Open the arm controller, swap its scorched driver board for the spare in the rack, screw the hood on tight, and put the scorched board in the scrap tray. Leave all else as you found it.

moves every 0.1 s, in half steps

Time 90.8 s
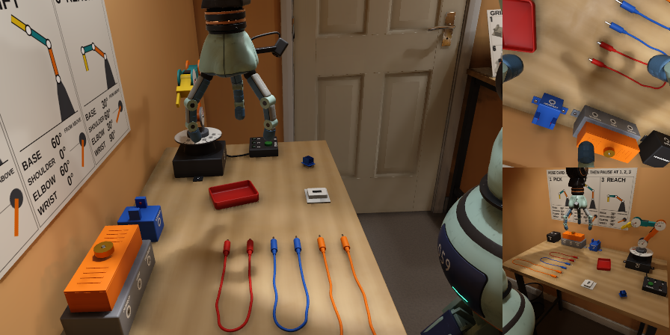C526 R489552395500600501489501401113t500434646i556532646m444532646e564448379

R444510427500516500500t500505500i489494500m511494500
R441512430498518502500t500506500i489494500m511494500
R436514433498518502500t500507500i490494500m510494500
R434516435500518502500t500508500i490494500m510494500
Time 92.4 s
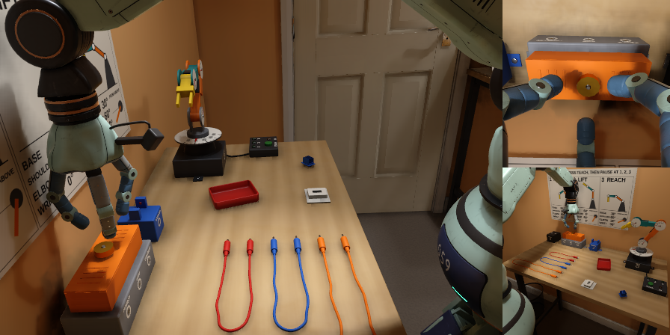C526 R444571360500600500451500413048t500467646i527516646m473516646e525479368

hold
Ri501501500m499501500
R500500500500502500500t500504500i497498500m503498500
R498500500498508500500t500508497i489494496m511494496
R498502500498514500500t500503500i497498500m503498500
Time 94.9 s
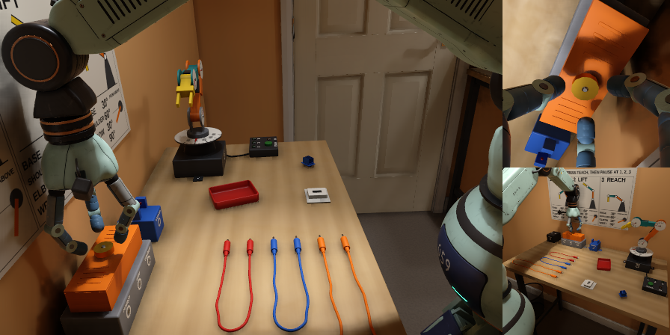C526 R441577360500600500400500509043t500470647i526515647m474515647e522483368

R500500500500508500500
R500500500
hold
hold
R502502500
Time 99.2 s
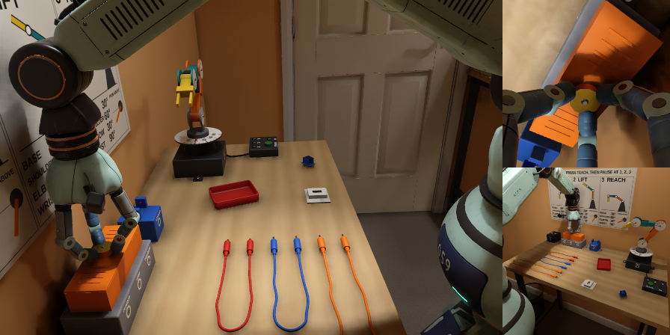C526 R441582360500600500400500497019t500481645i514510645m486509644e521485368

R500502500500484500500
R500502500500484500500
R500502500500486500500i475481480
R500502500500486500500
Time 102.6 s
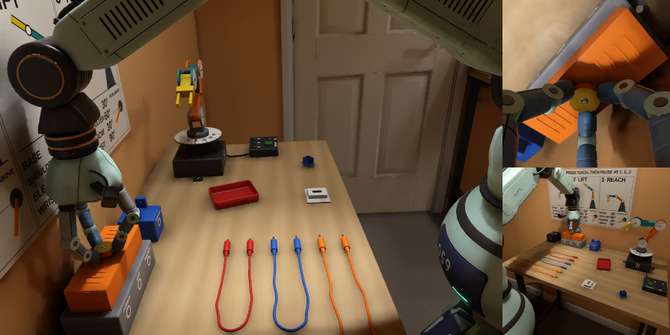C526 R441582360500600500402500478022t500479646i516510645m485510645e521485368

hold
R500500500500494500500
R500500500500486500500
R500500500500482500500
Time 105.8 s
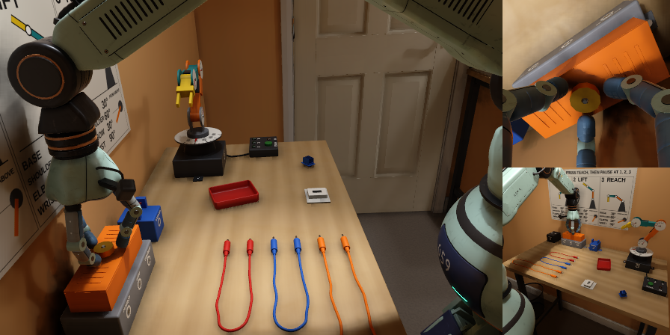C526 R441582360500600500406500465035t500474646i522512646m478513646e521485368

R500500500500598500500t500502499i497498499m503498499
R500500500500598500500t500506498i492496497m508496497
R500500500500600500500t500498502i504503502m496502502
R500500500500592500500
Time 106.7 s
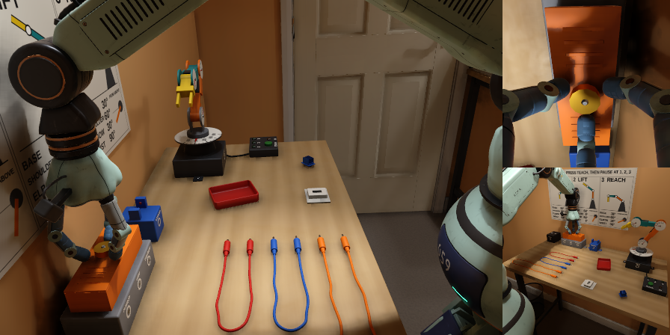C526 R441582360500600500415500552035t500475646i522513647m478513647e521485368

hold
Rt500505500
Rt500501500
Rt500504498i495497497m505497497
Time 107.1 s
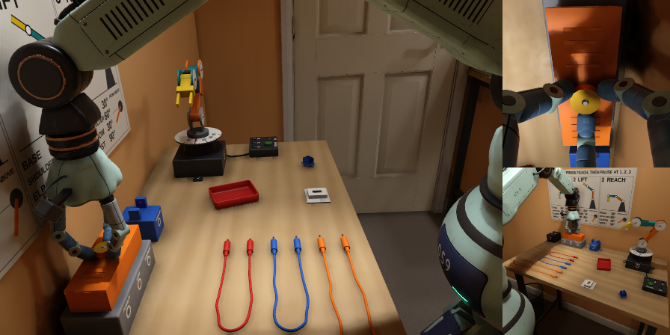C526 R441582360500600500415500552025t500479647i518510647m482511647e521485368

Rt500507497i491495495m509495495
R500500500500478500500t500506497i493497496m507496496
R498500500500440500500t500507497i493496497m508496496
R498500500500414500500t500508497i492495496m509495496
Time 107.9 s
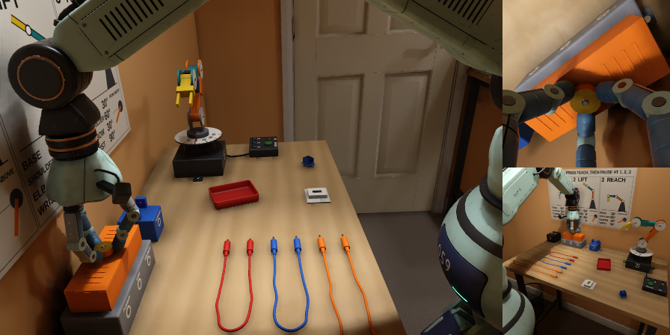C526 R441582360500600500410500457021t500480646i516509645m484509645e521485368

R500498500500466500500
Rt500506498i493496497m507496497
Rt500499500i499500500m500499500
Rt500498500i502501500m498501500
Rt500496500i503502500m497502500
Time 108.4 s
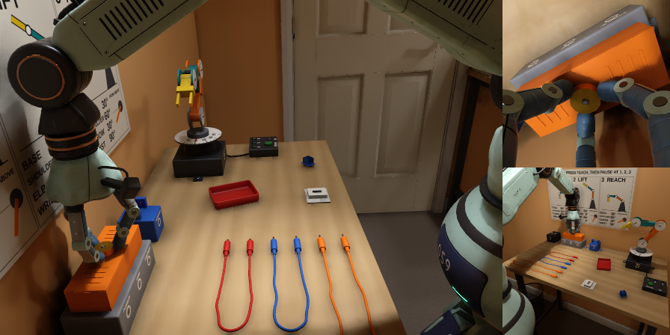C526 R441582360500600500414500449025t500478646i517510646m482510646e521485368

hold
hold
Ri502501500m498501500
Rt500499500i502501500m498501500
R500502500500522500500i502501500
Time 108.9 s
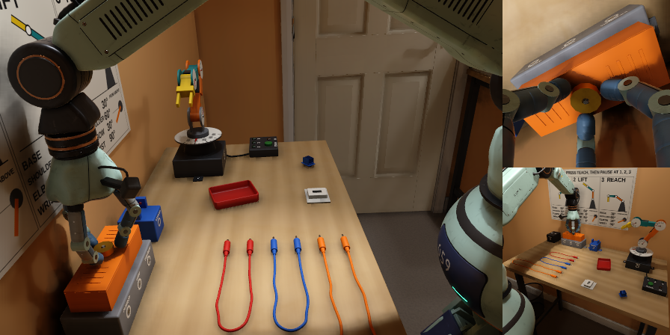C526 R441582360500600500414500450031t500476646i520512646m479512646e521485368

R500500500500560500500
R500500500500584500500
R500500500500594500500
R500500500500594500500i501501500
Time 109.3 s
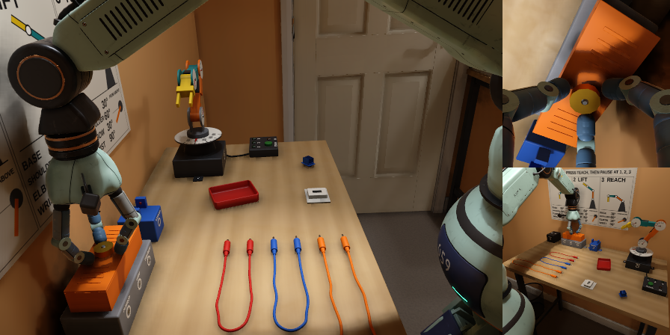C526 R441582360500600500400500504033t500475646i521512646m479512646e521485368

R500500500500594500500
R500500500500572500500
R500500500500534500500
hold
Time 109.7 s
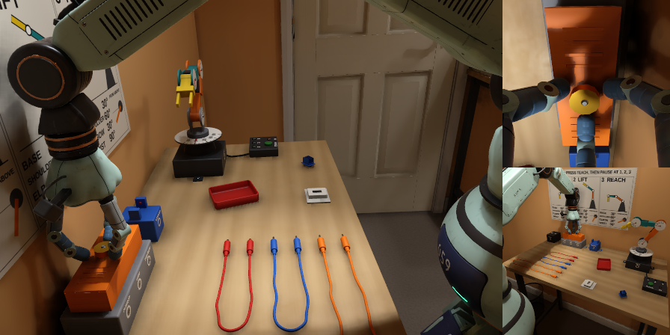C526 R441582360500600500415500552034t500475646i522513646m479512646e521485368

hold
Rt500504500i497498500m503498500
hold
Rt500504500
Rt500499500i497498500m503498500
R500502502t500499500i497498501m503498501
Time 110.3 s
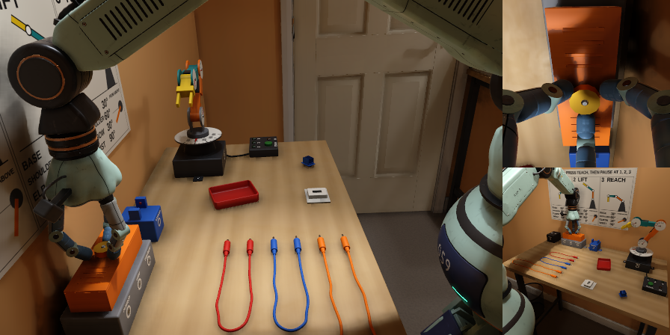C526 R441582360500600500415500552027t500478647i519511646m481510646e521485368

Ri497498501m503498501
R500500500500494500500t500501500i500499500m501500500
R500500500500460500500t500506498i494497497m506497497
R500500500500424500500t500511496i488493493m512494493
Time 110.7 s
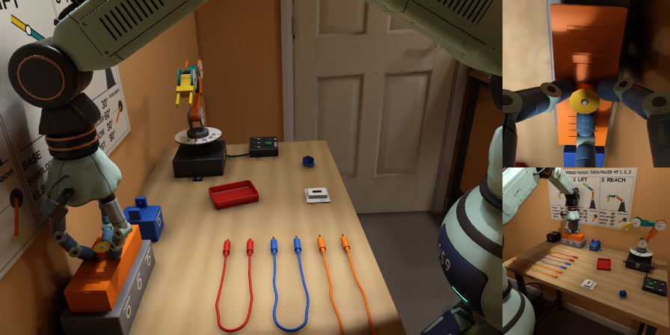C526 R441582360500600500409500541024t500478647i517510646m483509647e521485368

R498500500500410500500t500513494i485492491m516492491
R498500498500408500500i486491492
R498498498500406500500t500511495m515494492
R498498500500410500500
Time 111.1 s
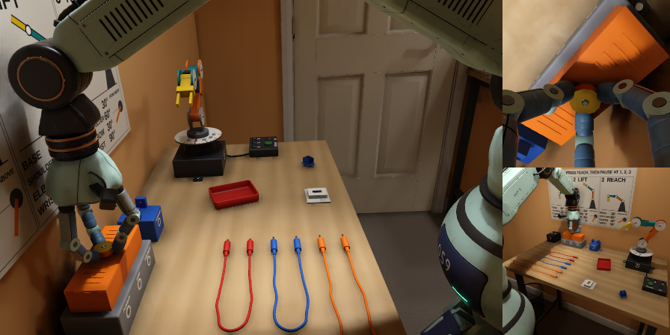C526 R441582360500600500404500472021t500480646i515510645m484507646e520486368

R500498500500444500500m516495492
Ri487491493
hold
hold
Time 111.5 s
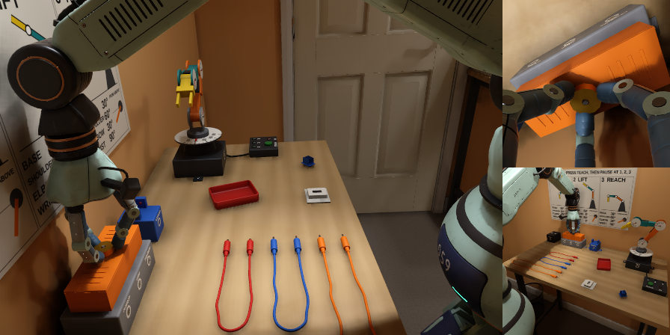C526 R441582360500600500414500450021t500480646i516510646m484508645e520486368

hold
hold
Rm515496492
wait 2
Rt500505498i493495497m508498497
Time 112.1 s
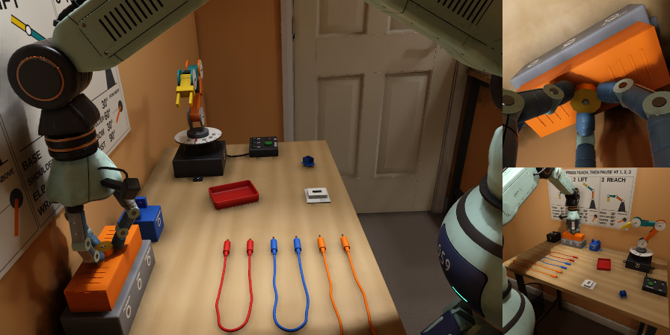C526 R441582360500600500414500450022t500480646i516510646m484508646e520486368

Rt500499500i499500500m500499500
Rt500498500i502501500m498501500
R500498500t500497500i503502500m497502500
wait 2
Ri502501500m497502500
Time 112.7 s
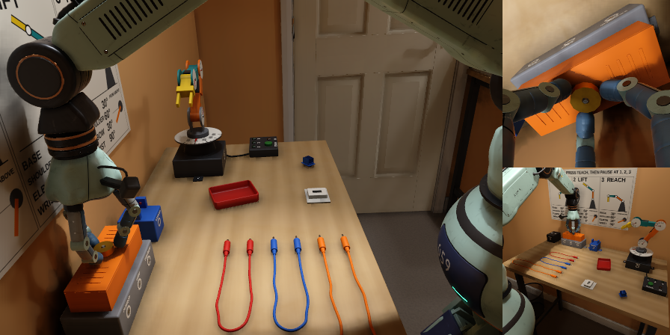C526 R441582360500600500414500450029t500476646i519512646m481510646e521485368

Rt500499500i502501500
R500500500500520500500i502501500m497502500
R500500500500560500500t500499501m498502501
R500500500500586500500
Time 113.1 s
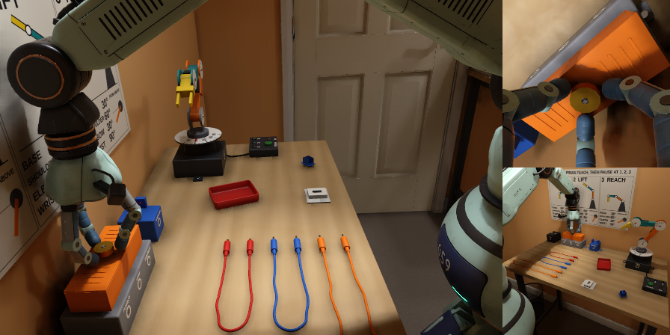C526 R441582360500600500403500477034t500475646i521513646m478512646e521485368

R500500500500592500500
R500500500500594500500i501500500
R500500500500594500500
R502500500500574500500
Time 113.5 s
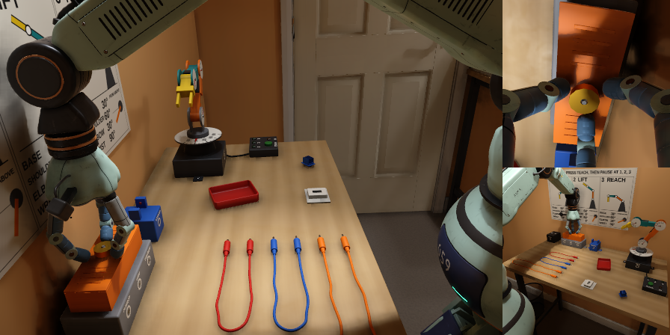C526 R441582360500600500410500545035t500475647i522513646m478513647e521486368

R502500500500534500500
hold
hold
R500500500500500500500t500506500i496498500m505498500
hold
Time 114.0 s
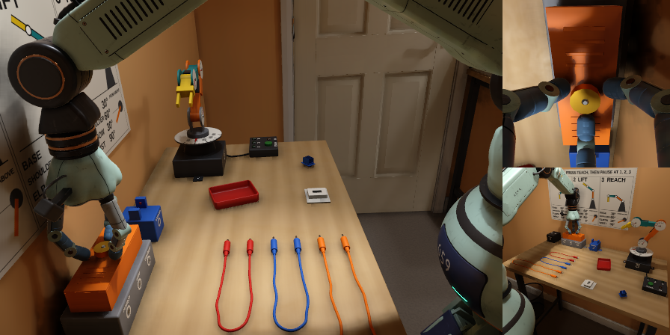C526 R441582360500600500415500552033t500476647i522513646m478512647e521485368

Rt500506500i496498500m505497500
Rt500501500i496498501m505497500
Rt500500499i496498500
Rt500505498i497498498m504498498
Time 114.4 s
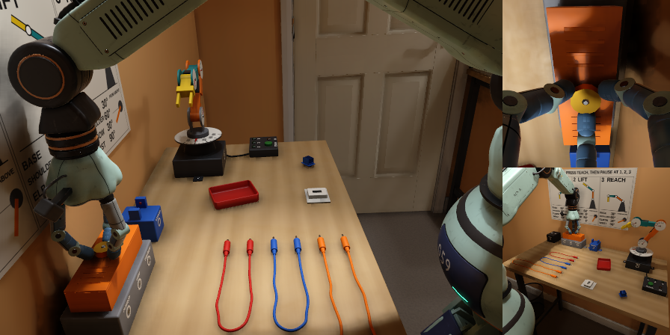C526 R441582360500600500415500552024t500479647i517510647m483510647e521485368

Rt500511496i492495495m509495495
Rt500516494i486492492m515491491
R498498500500494500500t500515493i485491492m515491491
R498498502500460500500
R498498502500424502500
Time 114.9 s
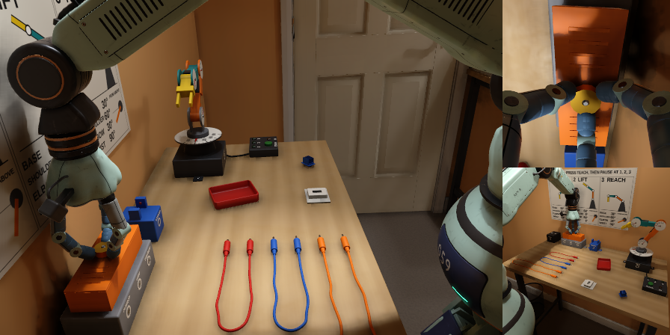C526 R441582360501600500412501547021t500481647i516509646m484509646e521485368

R498498502500408502500i486492493
R498498500500406500500
R498498500500406500500
R498498502500410500500
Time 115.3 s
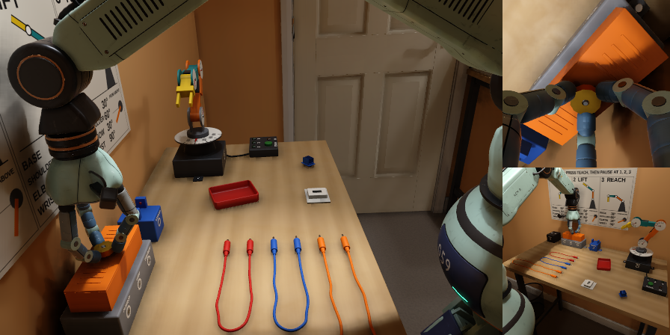C526 R441582360500600500402500481021t500481647i516509646m484509646e521485368

R498498502500444500500
R498498500500480500500t500510496i489494495m511493494
Rt500504498i496498498m504497498
Rt500499500i501501500m499500500
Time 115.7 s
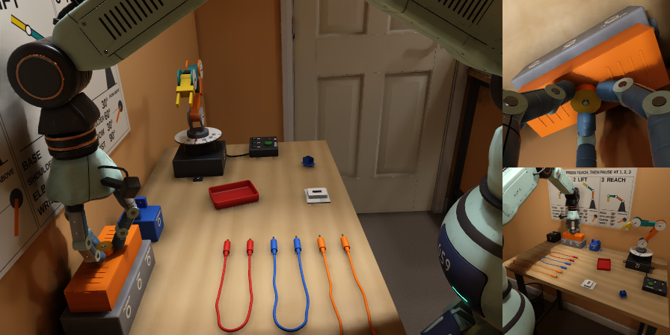C526 R441582360501600500414501450022t500481647i517509646m484509646e521485368

Rt500497500i503502500m497502500
R498500502t500496500i504502500m496503500
Rt500495499i504503500m495503500
hold
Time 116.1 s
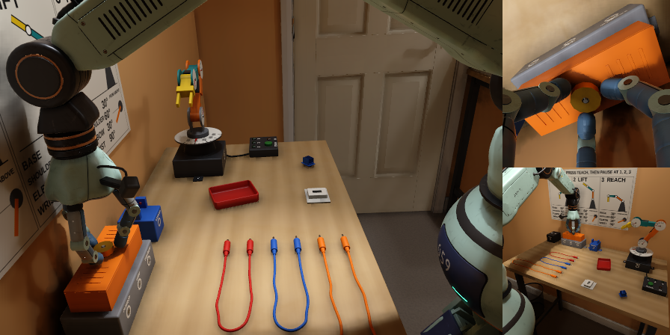C526 R441582360501600500414500450033t500475647i521512646m479512646e520486368

Rt500498500
R500500498500506500500
R500500500500540500500t500501500
R500500500500576500500
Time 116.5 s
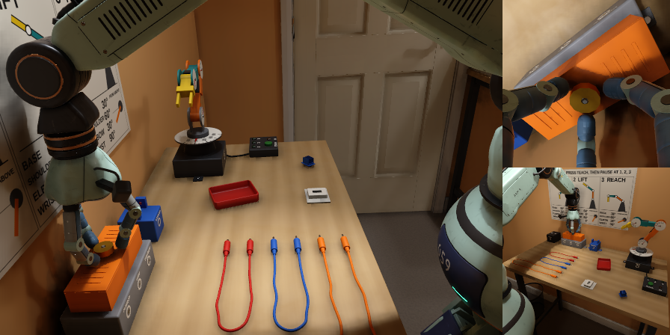C526 R441582360500600500408500461035t500474647i522513646m478513646e520486368

R500500500500590500500
R500500500500592500500
R500500500500594500500
R500500500500588500500
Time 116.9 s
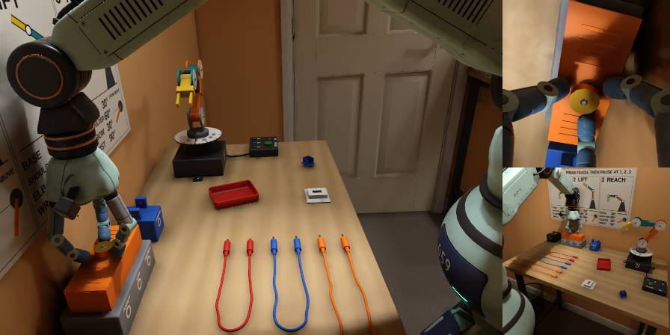C526 R441582360500600500405500530035t500475646i522513646m478513646e520486368

R500500500500554500500
R502500500500518500500
hold
R500500500
R500500500500500500500t500504500i496498500m504498500
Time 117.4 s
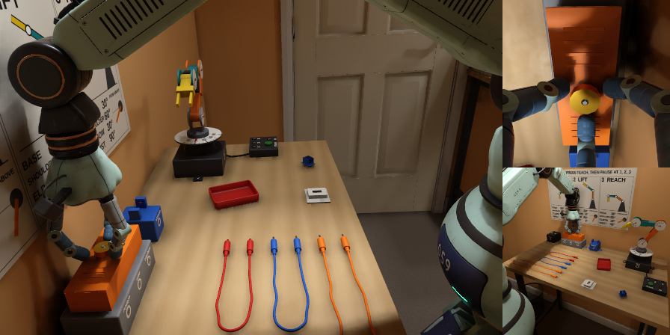C526 R441582360500600500415500552035t500475646i522513646m478513646e521485368

R500500500
Rt500504500i496498500m504498500
Rt500504500i496498500m504497500
Rt500505500i496498500m504497500
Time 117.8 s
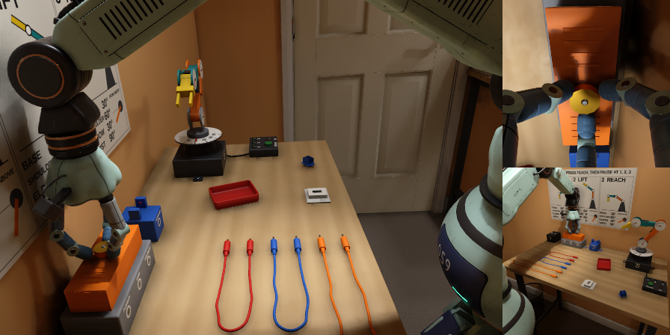C526 R441582360500600500415500552027t500479646i519511646m482511646e521485368

Rt500502499i498498499m503498499
Rt500506497i493496496m508495496
Rt500510495i488493494m513492493
R500500500500494500500i488493494m513492493
R500498500500460500500t500508497i492495496m509494495
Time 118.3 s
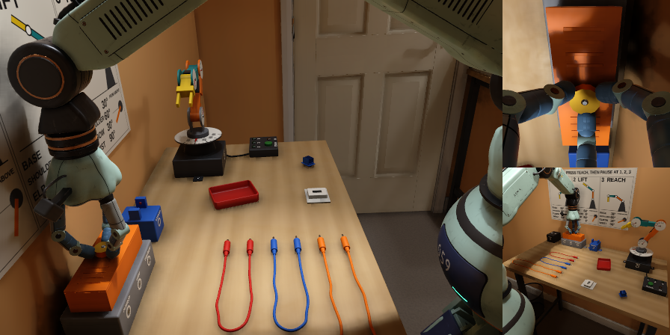C526 R441582360500600500414500552021t500480646i515509646m484510646e521485368

R500498500500424500500
R500500500500410500500t500509496m510494494
R500500500500406500500t500510495i490493494m512493493
R500500500500406500500t500511495i489492494m513492493
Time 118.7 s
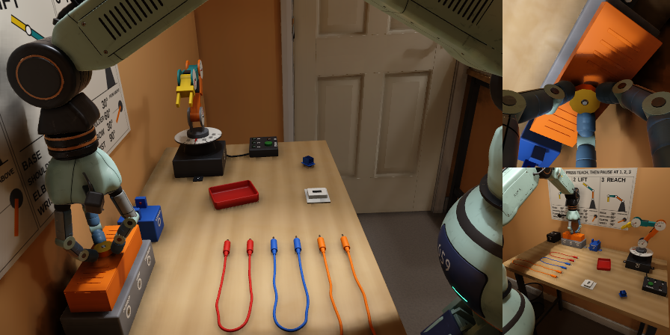C526 R441582360500600500400500498021t500480646i515510646m484509646e521486368

R498500500500414500500t500512495i488491493m514492493
R498498502500446500500
hold
R500500502500498502500
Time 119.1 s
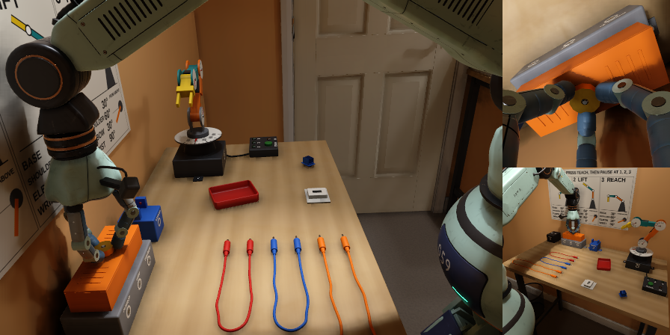C526 R441582360501600500414501450021t500480646i515509645m485509646e520486368

hold
R500500502500500500500
Rt500512494m512491493
Rt500509496i491494495m509493495
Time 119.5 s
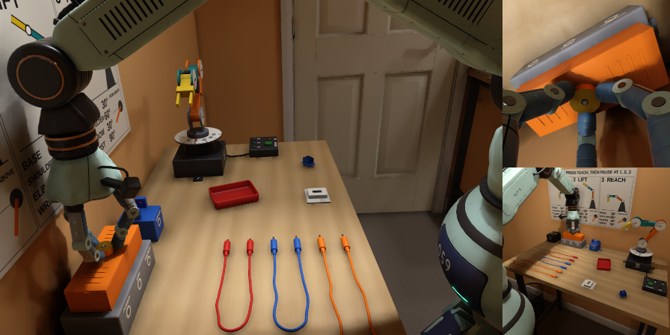C526 R441582360500600500414500449022t500480646i516509646m484510646e521485368

Rt500503499i497498499m503498499
Rt500499500i501500500m499501500
Rt500497500i502501500m497502500
R500500500t500496500i503502500m497502500
hold
Rm498501500
R500500500i502501500m497501500
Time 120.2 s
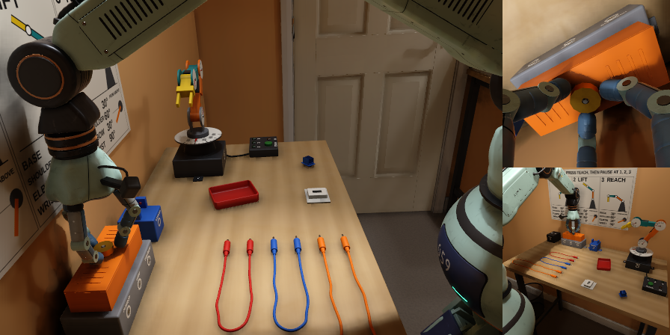C526 R441582360500600500414500449030t500476646i519511646m481512646e521485368

R500500500500508500500i502501500
R500500500500540500500t500499500
R500498500500574500500
R500498500500592500500m499500500
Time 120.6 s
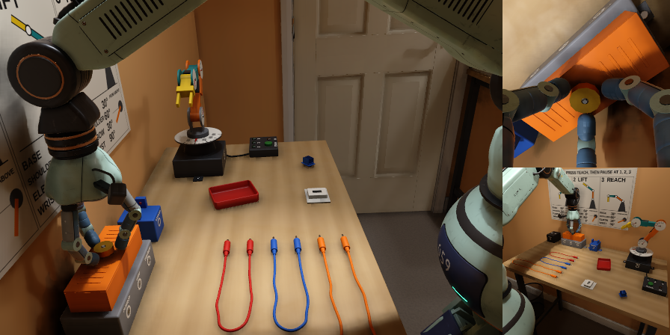C526 R441581360500600500403500477033t500475646i521512646m479513646e521485368

R500500500500594500500
R500500500500594500500
R500500500500588500500
R500500500500556500500
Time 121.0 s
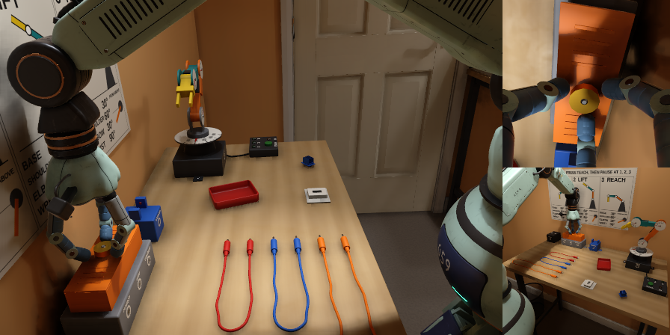C526 R441581360500600500411500545034t500475646i521512646m478512646e521485368

hold
hold
hold
Rt500505500i497498500m503498500
hold
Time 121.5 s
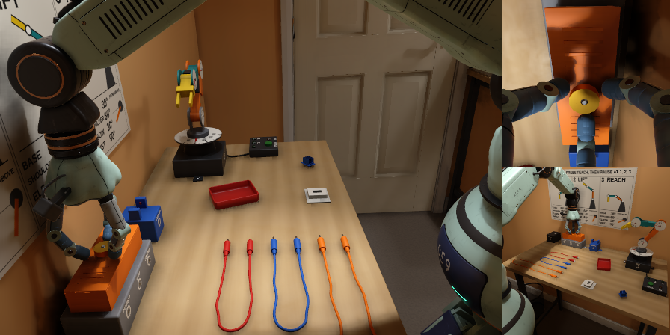C526 R441581360500600500415500552033t500475646i521512646m479512646e521485368

Rm503498500
Rt500499500i497498500m504498500
Rt500499500i497498501
Ri497498501m504498501
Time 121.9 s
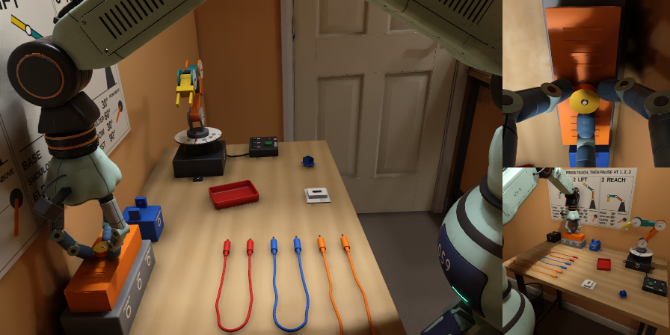C526 R441581360500600500415500552026t500477647i517510646m482510646e521485368

R500502500500480500500t500505498i497499498m503498498
R500502500500440500500t500508497i494497496m507496496
R500500500500414500500
R498500500500408500500i494495496m509497496
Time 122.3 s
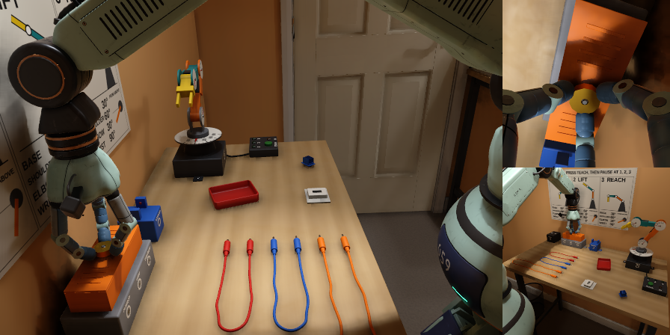C526 R441582360500600500401500516023t500479646i516510646m483508646e521485368

R498500500500406500500t500507498i492494496m510497496
R500498498500406500500t500509497i491493495m511496495
R500498500500428500500t500510496i489493494m513496494
R500500500500466500500t500511495i488491493m514495493
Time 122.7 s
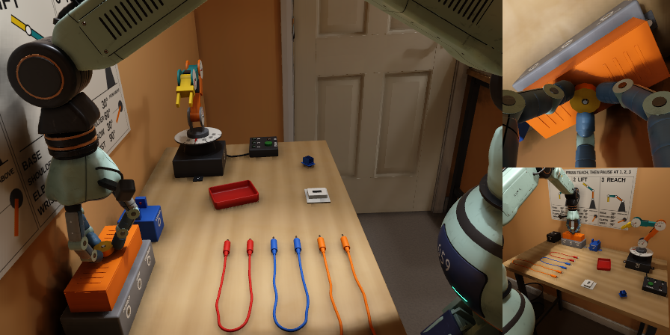C526 R441582360500600500412500453022t500480646i516509645m484509646e521485368

Rt500506498i494496497m507497497
Rt500499500i499500500m499500500
Rt500497500i502501500m498501500
Rt500496500i503502500m496502500
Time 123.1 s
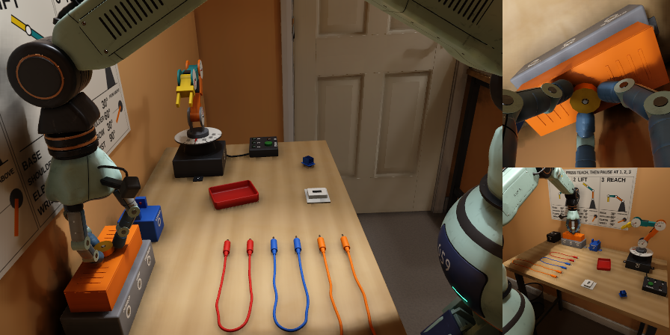C526 R441582360500600500414500450026t500478646i517510646m482510646e521485368

hold
Ri502501500
Ri502501500m498501500
Ri502501501m498501501
R500500500500522500500t500499501i502501501m499502501
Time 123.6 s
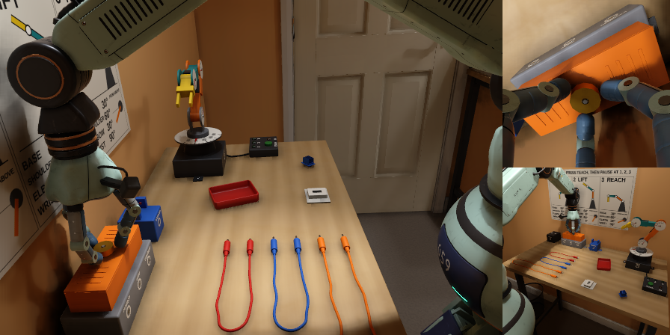C526 R441582360500600500414500450031t500476646i520512646m479511646e521485368

R500500500500560500500i502501501m499501501
R500500500500586500500t500499500
R500500500500594500500i501500500
R500500500500594500500
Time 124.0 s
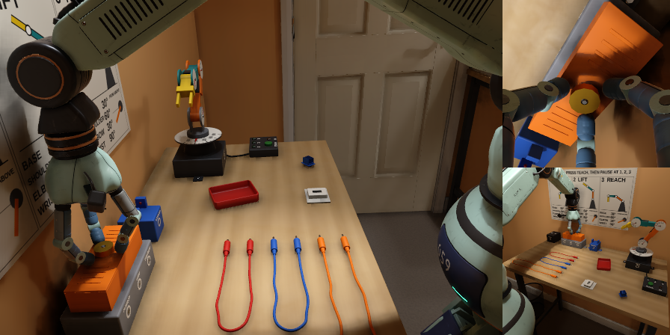C526 R441582360500600500400500504034t500474647i522513647m478512647e521485368

R500500500500594500500
R500500500500572500500
R500500500500534500500
hold
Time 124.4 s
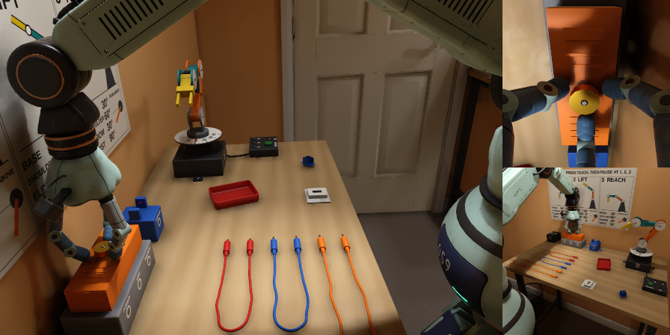C526 R441582360500600500415500552034t500474646i522513647m478512647e521485368

hold
R500498500500500500500t500505500i496497500m505498500
hold
R500500500t500505500i496498500m505497500
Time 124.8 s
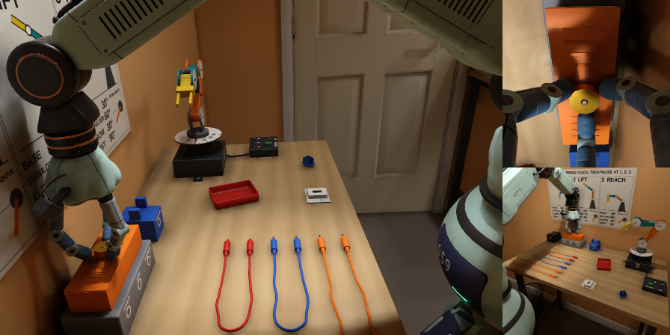C526 R441581360500600500415500552027t500478647i519510647m482511647e521485368

Rt500505500i495498500m504497500
Rt500503499i496498498m504497498
Rt500508496i490495495m510494494
Rt500511495i488493493m514492492
Rt500508496i491495495m511494494
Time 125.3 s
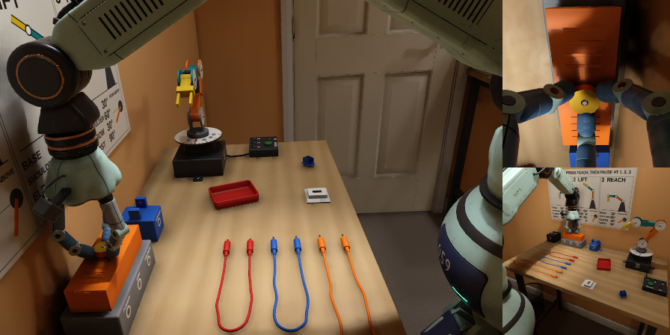C526 R441581360500600500415500552022t500480646i516509646m484510646e521485368

R500500500500494500500
R500498500500460500500
R500498500500424500500m510494495
R500498500500408500500t500508496m511493494
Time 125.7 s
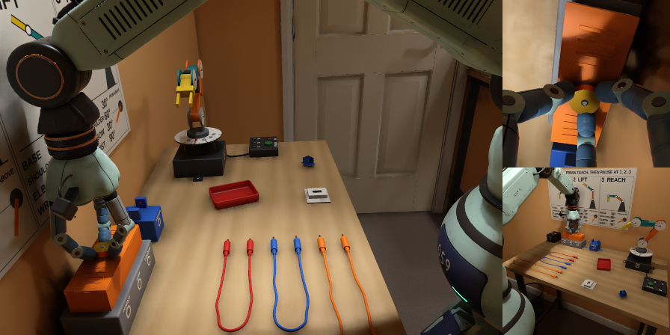C526 R441582360500600500403500526022t500480646i516509646m484509646e521485368

R500498500500404500500t500510495i489494494m513492493
R500500500500406500500t500511495i488493493m514492492
R498498500500414500500t500512495i487493493m515491492
R498498500500446500500
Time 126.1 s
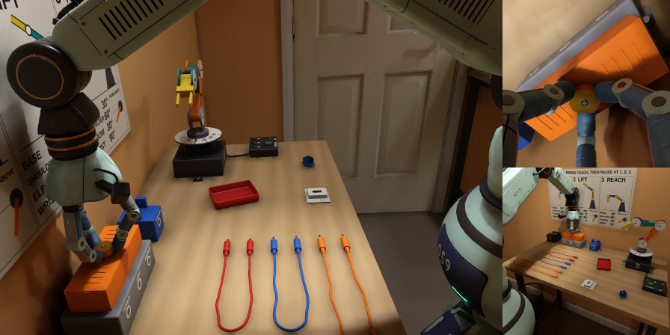C526 R441582359500600500407500464021t500480646i516508645m484509646e521485367

hold
hold
R498498502500500500500
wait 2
Rt500509496i490496495m511494494
Rt500503499i497498499m504498499
Rt500499500i501500500m499500500
Rt500497500i502502500m497501500
